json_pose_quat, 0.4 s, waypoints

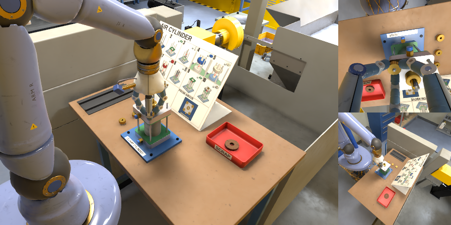R 394 31 162, 0 1 -100, 70 71 1, 20, tips 0 -19 145, 15 8 145, -15 10 146. Base. Camera 1 -407 646, 57 52 -64, 69 -72 3
{"arm": {"position": [0.394, 0.031, 0.162], "rotation": [0.001, 0.380, 0.925, 0.003], "gripper": 0.020, "thumb": [0.000, -0.019, 0.145], "index": [0.015, 0.008, 0.145], "middle": [-0.015, 0.010, 0.146]}, "base": [0.000, 0.000, 0.000]}

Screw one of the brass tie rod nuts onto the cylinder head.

{"arm": {"position": [0.394, 0.031, 0.163], "rotation": [0.003, 0.649, 0.761, 0.002], "gripper": 0.005, "thumb": [0.000, 0.002, 0.134], "index": [-0.010, -0.005, 0.128], "middle": [0.010, -0.008, 0.128]}}
